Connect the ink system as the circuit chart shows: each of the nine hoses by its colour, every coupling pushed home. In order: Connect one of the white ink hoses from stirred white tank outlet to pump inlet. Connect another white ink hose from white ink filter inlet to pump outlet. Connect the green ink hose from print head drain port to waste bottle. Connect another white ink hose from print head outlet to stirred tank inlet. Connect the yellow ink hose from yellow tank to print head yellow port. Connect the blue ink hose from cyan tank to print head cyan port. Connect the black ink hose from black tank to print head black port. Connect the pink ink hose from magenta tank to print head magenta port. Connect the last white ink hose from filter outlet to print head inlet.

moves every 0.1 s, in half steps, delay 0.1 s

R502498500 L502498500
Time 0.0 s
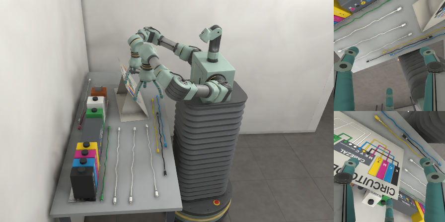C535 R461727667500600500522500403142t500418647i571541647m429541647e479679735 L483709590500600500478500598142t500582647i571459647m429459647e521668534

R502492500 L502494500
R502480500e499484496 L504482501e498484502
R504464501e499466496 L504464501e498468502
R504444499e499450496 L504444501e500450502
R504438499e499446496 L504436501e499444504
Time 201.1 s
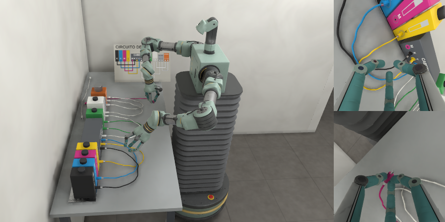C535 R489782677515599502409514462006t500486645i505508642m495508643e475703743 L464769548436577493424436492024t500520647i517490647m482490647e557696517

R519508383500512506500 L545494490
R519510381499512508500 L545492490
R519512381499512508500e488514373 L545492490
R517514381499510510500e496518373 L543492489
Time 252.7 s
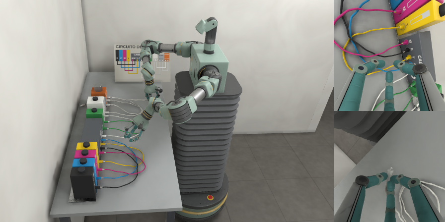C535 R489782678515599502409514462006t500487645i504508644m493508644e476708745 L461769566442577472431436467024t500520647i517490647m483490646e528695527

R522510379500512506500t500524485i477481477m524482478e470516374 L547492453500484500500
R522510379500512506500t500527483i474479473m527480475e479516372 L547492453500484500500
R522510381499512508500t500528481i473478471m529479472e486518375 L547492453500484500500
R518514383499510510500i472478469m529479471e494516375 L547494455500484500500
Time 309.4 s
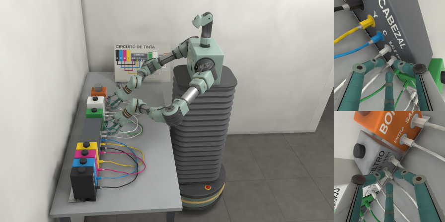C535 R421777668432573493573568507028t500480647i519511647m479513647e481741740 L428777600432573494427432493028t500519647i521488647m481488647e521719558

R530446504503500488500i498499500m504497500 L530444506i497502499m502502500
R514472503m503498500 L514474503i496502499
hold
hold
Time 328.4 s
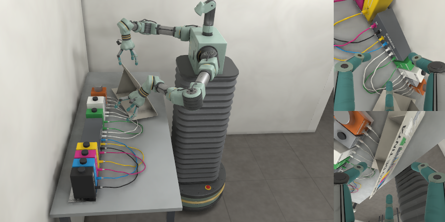C535 R450713701512599492594491533110t500437647i554531647m445531647e473676766 L456738588436576494424435493105t500561647i552470647m448470647e545685544

R528486506 L545470481
hold
hold
hold
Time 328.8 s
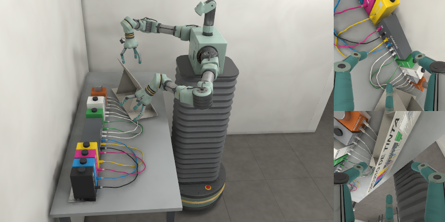C535 R454712701513599492594491533110t500437647i554531647m445531647e473675768 L461734585436576494424436493111t500564647i555468647m445469647e551683542

hold
hold
hold
R504498504
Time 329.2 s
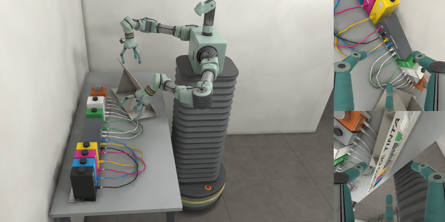C535 R454712701513599492594491533110t500437647i554531647m445531647e473675768 L461734585436577494424436493111t500564647i555468647m445469647e551683542

R504498506
hold
hold
hold
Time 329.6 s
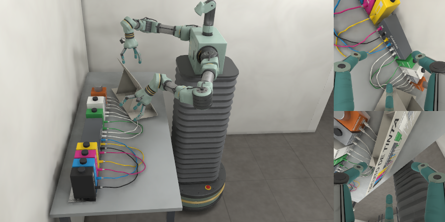C535 R454712702513599492594491533110t500437647i554531647m445531647e473675768 L461734585436577494424436493111t500564647i555468647m445469647e551683542

hold
hold
hold
hold
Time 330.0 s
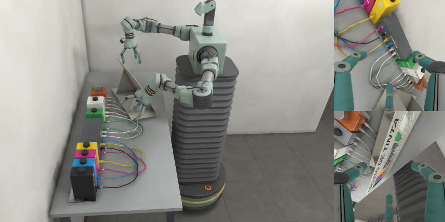C535 R454712701513599492594491533110t500437647i554531647m445531647e473675768 L461734585436577494424436493111t500564647i555468647m445469647e551683542

hold
hold
hold
hold
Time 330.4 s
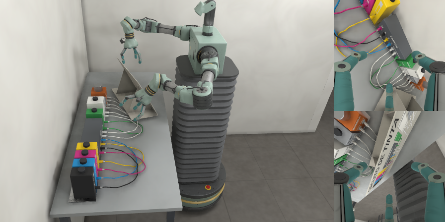C535 R454712702513599492594491533110t500437647i554531647m445531647e473675768 L461734585436577494424436493111t500564647i555468647m445469647e551683542

done
